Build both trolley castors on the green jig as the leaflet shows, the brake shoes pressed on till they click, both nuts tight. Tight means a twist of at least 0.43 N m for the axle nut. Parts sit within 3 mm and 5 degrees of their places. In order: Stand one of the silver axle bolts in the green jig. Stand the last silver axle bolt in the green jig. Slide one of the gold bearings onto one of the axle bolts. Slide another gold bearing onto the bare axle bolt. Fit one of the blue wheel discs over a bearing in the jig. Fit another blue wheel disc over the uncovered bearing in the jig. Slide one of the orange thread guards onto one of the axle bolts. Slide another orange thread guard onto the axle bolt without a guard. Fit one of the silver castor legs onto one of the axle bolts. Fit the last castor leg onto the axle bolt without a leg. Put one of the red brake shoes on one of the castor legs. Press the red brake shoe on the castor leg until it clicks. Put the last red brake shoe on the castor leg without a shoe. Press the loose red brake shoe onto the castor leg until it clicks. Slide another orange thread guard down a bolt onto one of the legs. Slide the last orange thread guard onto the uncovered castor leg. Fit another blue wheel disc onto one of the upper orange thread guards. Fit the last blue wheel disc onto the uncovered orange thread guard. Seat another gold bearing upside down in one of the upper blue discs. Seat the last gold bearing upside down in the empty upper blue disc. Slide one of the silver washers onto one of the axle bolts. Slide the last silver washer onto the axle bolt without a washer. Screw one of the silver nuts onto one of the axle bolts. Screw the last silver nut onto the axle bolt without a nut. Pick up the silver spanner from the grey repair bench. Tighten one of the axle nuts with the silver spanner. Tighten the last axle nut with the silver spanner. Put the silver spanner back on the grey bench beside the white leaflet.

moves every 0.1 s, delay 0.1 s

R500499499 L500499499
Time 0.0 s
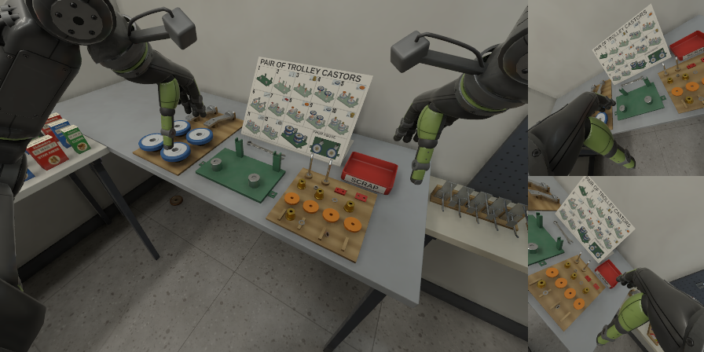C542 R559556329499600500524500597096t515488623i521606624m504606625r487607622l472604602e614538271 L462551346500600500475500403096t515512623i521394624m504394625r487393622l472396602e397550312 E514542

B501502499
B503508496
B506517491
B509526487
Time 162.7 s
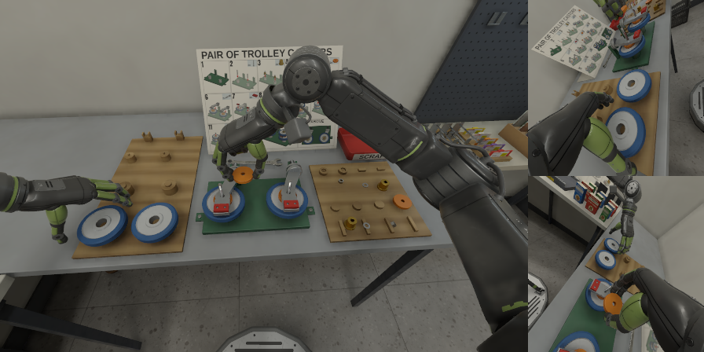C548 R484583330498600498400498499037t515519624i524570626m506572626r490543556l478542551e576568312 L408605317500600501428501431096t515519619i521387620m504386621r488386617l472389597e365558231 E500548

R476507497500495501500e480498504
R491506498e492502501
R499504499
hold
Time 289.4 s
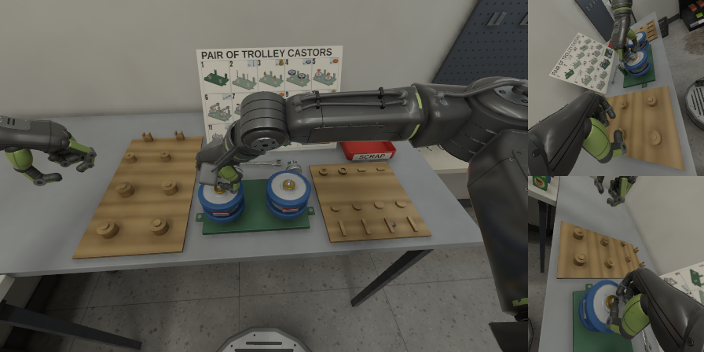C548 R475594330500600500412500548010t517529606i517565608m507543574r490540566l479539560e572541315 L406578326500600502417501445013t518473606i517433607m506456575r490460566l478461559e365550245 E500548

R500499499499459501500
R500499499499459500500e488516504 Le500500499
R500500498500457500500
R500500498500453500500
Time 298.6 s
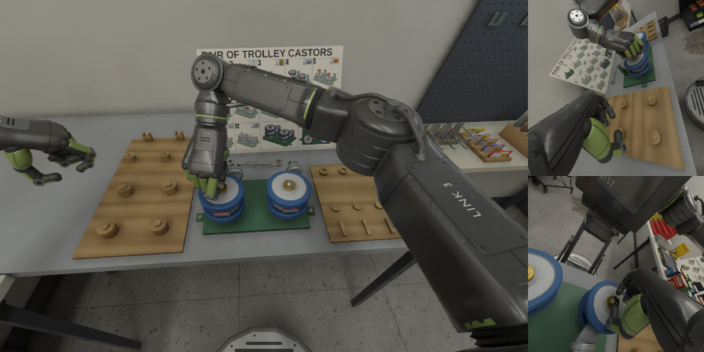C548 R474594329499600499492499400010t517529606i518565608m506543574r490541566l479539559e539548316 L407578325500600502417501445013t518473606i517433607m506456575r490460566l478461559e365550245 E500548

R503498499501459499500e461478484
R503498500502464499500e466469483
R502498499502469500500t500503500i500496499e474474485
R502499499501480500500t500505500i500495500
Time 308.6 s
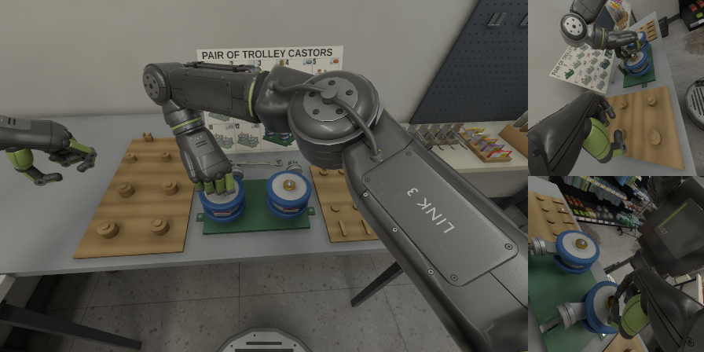C548 R475594329499600500558500419002t518534606i519558608m506543567r491540559l479539553e519537308 L407579326500600502417501445013t518473606i517433607m506456575r490460566l478461559e365550245 E500548

R500500499500522500500e509511506
R501500499500538500500m500501498r500501498l500501499e524518514
R501501500500550500500e541521517
R501501500500557500500
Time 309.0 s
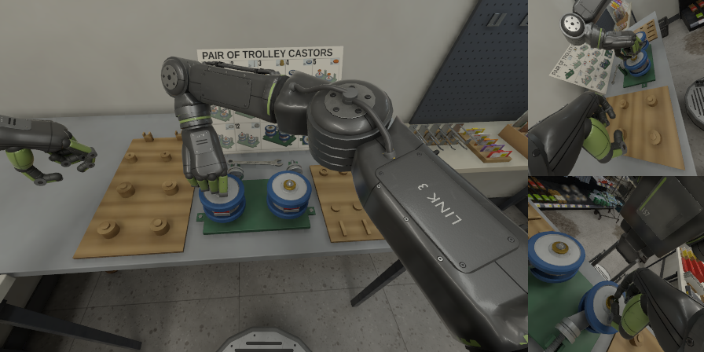C548 R475594329500600500521500402002t518534606i519558608m506544564r490542557l478541552e525541311 L407579326500600502417501445013t518473606i517433607m506456575r490460566l478461559e366550245 E500548

R501501500500559500500
R502501500500559501500
R502501500500559501500
R502500500500558501500
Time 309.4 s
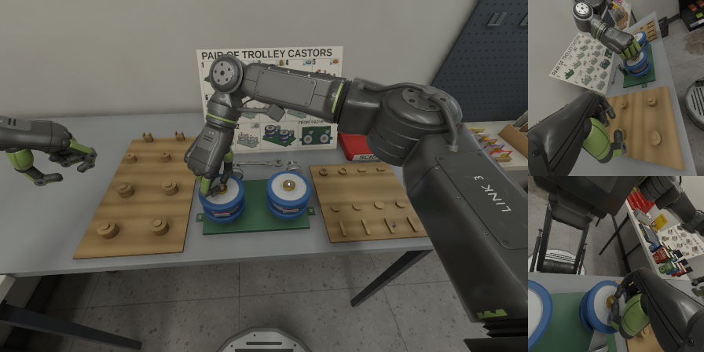C548 R475594330500600500440500420002t518534606i519558608m506544563r490542556l478541551e549544317 L407579326500600502417501445013t518473606i517433607m506456575r490460566l478461559e365550245 E500548

R502500501500557501500
R502500500500552502500e534472491
R502500500500544502500
R502499500500539501500e506455487
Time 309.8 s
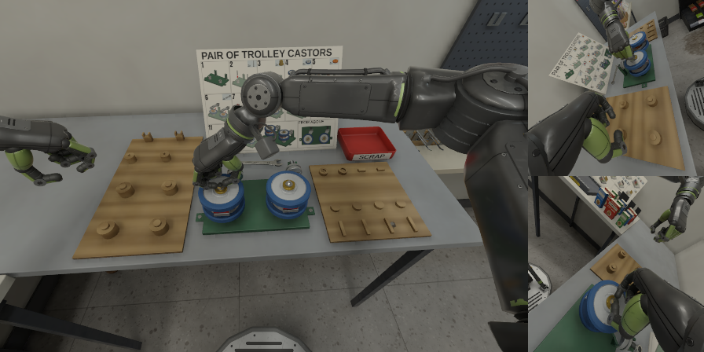C548 R475594330500600500401500487002t518534606i519558608m506544563r490542556l478541551e568537315 L406579326500600502417501445013t518473606i517433607m506456575r490460566l478461559e365550245 E500548

R502499500500535501500
R502499500500531501500
R502499499500529500500
R502499499501528500500e478467486
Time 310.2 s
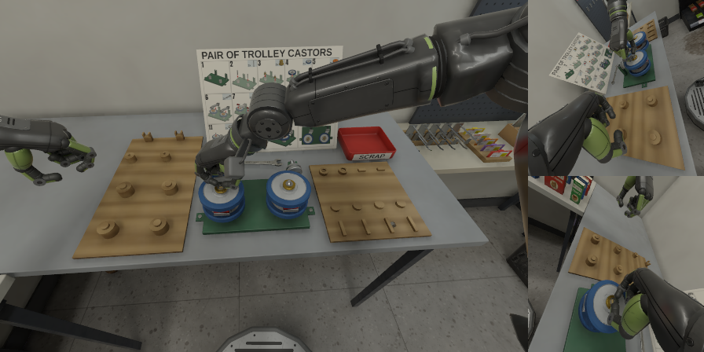C548 R475594330499600499407500536002t518534606i519558608m506544563r490542556l478541551e568518309 L406578326500600502417501445013t518473606i517433607m506456575r490460566l478461559e365550245 E500548

R502500499501530500500e487490496
R501500499500535501500e494511507
R501500500500539501500e490518511
R501500499500544501500
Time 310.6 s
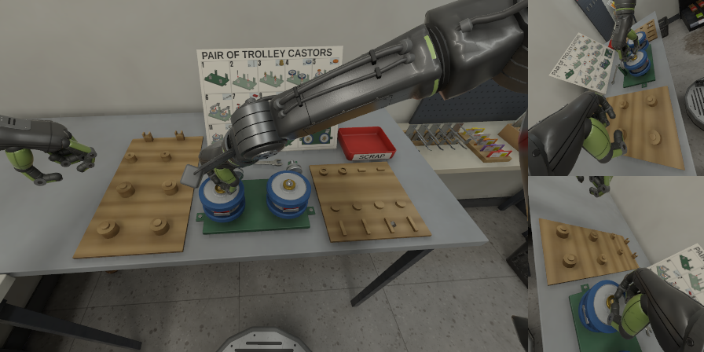C548 R475594330499600499433500575002t518534606i519558608m506544563r490542556l478541551e562511307 L407578326500600502417501445013t518473606i517433607m506456575r490460566l478461559e365550245 E500548

R501500498500551500500
R501500498500557500500e452506502
R501501497500559500500e457532512
R501501497500559500500e462556518
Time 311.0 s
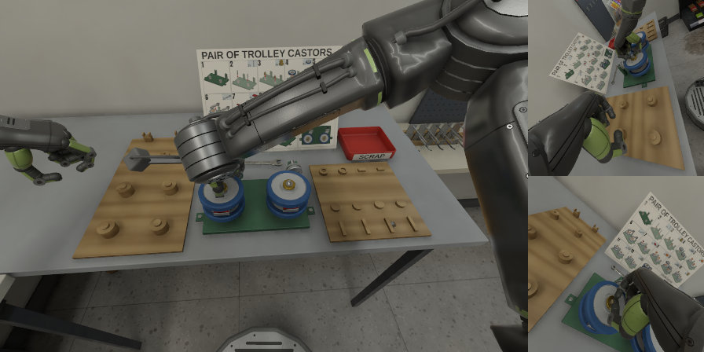C548 R476594330499600500504500600002t517534606i519558608m506544563r490542556l478541551e549514309 L406578326500600502417501445013t518473606i517433607m506456575r490460566l478461559e365550245 E500548

R503501497499559500500e462556512
R503502496498559500500
R502502496498559499500e460520493
R501501496499553499500e465504489
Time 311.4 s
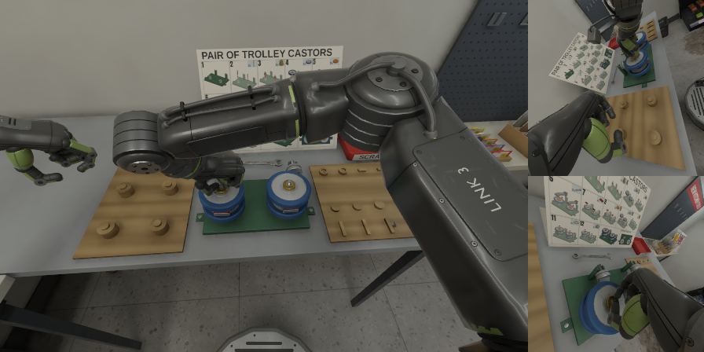C548 R476595330498600500579501561002t517534606i519558608m506544563r490542556l478541551e533534313 L407579326500600502417501445013t518473606i517433607m506456575r490460566l478461559e365550245 E500548

R501501496499542500500e474498490
R501501497499528500500t500502499i501496498r500501500e483497492
R501501498499513500500t500501500i500499500r500500499
Rt500498500i500502500r500499500
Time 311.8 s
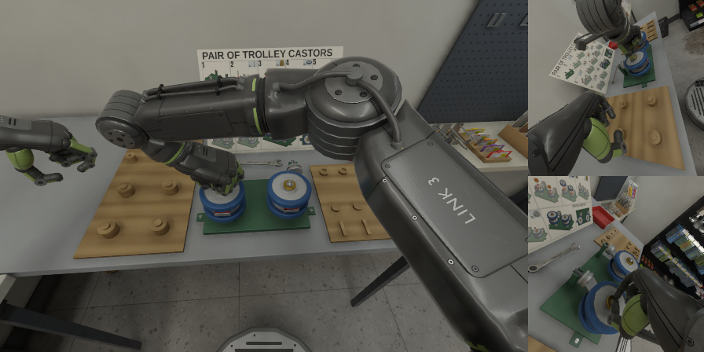C548 R476595329500600501599500512002t517534606i519558608m506544563r490542556l478541551e523534309 L407579326500600502417501445013t518473606i517433607m506456575r490460566l478461559e366550245 E500548

Rt500495502i499504500r500499500
Rt500493502i499508500m500500502r500499502l500500502
R501499498499500501500t500495501i499506500m500499506l500499504
R501499498t500500499m500499507r500499505l500499502
